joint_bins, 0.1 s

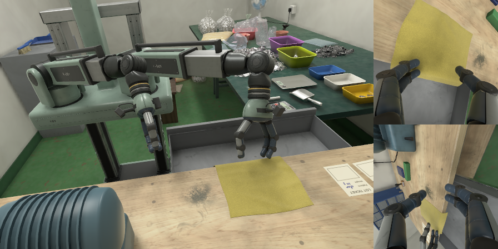R joints -52 99 57 -30 -65 -135, 509 236 986, 69 14 -71, -70 -13 -70, 36, tips 0 -27 146, 12 26 146, -12 26 146. L joints 46 97 119 30 -83 62, 548 511 942, 51 -19 -84, 22 -91 34, 70, tips 0 48 146, 12 -39 147, -12 -39 147. Torso joints 576. Camera 1004 300 1369, -83 5 -55, 12 99 -9

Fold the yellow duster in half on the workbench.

120 115 129 97 143 157 73 128 128 128 128 128 128 128 128 128 137 123 125 148 129 135 106 128 126 128 128 131 128 128 131 128 128
